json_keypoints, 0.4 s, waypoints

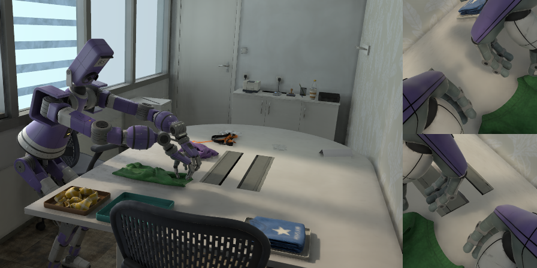R 734 -58 55, 0 0 -100, 94 34 0, 28, tips 15 25 124, 21 69 126, 4 69 125, -13 69 122. L 732 54 56, -1 0 -100, -94 34 1, 29, tips 15 -24 124, 21 -69 125, 4 -69 125, -12 -69 122. Base. Camera 1348 -1859 782, -27 93 -26, 95 30 6
{"right": {"points": [734.6, -58.3, 175.1, 711.8, -66.5, 55.2, 757.1, -50.1, 55.1], "thumb": [14.9, 25.4, 124.3], "index": [21.1, 68.7, 125.8], "middle": [4.3, 68.5, 125.1], "ring": [-12.6, 69.0, 121.7]}, "left": {"points": [733.0, 54.0, 175.8, 709.0, 62.9, 55.9, 755.5, 46.0, 55.6], "thumb": [15.0, -24.4, 124.4], "index": [21.0, -68.5, 125.3], "middle": [4.2, -69.1, 124.9], "ring": [-12.2, -69.2, 121.9]}, "base": [0.0, 0.0, 0.000]}

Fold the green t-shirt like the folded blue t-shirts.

{"right": {"points": [734.6, -57.5, 140.4, 710.4, -65.9, 20.7, 755.7, -49.5, 20.1], "thumb": [14.8, 25.5, 124.3], "index": [21.2, 68.8, 125.8], "middle": [4.3, 68.4, 125.2], "ring": [-12.5, 69.8, 122.0]}, "left": {"points": [733.7, 51.3, 140.8, 708.6, 61.0, 21.2, 755.5, 44.0, 20.4], "thumb": [14.8, -23.8, 124.6], "middle": [4.3, -69.9, 124.6], "ring": [-12.2, -69.1, 121.9]}}
